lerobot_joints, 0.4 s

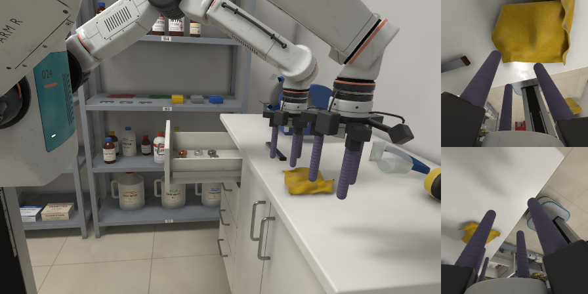R joints 132 31 39 83 -26 -86 -111, 680 -250 291, 0 0 -100, -24 -97 0, 67. L joints 129 -7 24 70 4 -70 44, 698 15 235, 1 -1 -100, -6 -100 1, 68. Torso joints 686. Camera 385 -692 522, 16 93 -34, 99 -15 5
{"right_j1.pos": 131.6, "right_j2.pos": 31.1, "right_j3.pos": 39.3, "right_j4.pos": 83.2, "right_j5.pos": -25.9, "right_j6.pos": -86.4, "right_j7.pos": -110.7, "right_grip.pos": 57, "left_j1.pos": 129.4, "left_j2.pos": -7.3, "left_j3.pos": 23.6, "left_j4.pos": 70.2, "left_j5.pos": 4.0, "left_j6.pos": -70.3, "left_j7.pos": 44.4, "left_grip.pos": 59, "t1.pos": 685.7}

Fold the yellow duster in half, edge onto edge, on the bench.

{"right_j1.pos": 131.7, "right_j2.pos": 31.3, "right_j3.pos": 39.2, "right_j4.pos": 83.3, "right_j5.pos": -25.9, "right_j6.pos": -86.4, "right_j7.pos": -110.7, "right_grip.pos": 57, "left_j1.pos": 127.8, "left_j2.pos": -5.7, "left_j3.pos": 23.7, "left_j4.pos": 70.4, "left_j5.pos": 1.4, "left_j6.pos": -68.9, "left_j7.pos": 43.8, "left_grip.pos": 59, "t1.pos": 685.2}
